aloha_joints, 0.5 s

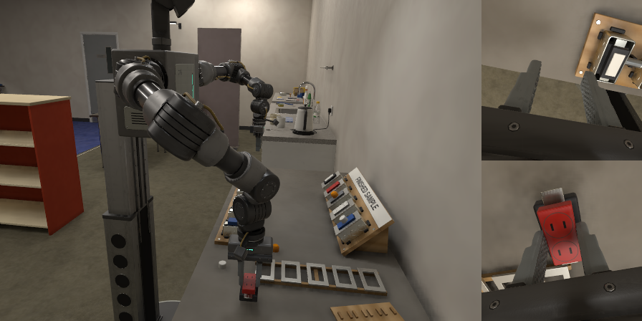R joints 78 55 -119 100 -53 -13 40, 427 -412 74, 0 0 -100, -100 -6 0, 32. L joints 102 74 -122 122 -70 -8 -43, 357 467 206, 0 0 -100, 2 -100 0, 45. Torso joints 928. Base. Camera 500 -1132 619, -14 95 -29, 99 15 2
[1.774, 1.295, -2.135, 2.133, -1.228, -0.145, -0.758, 0.41, 1.367, 0.954, -2.072, 1.751, -0.924, -0.228, 0.692, 0.29, 0.928, 0.000, 0.000, 0.000]

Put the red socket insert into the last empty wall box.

[1.774, 1.297, -2.135, 2.135, -1.229, -0.146, -0.758, 0.41, 1.390, 0.964, -2.065, 1.776, -0.954, -0.223, 0.708, 0.19, 0.928, 0.000, 0.000, 0.000]
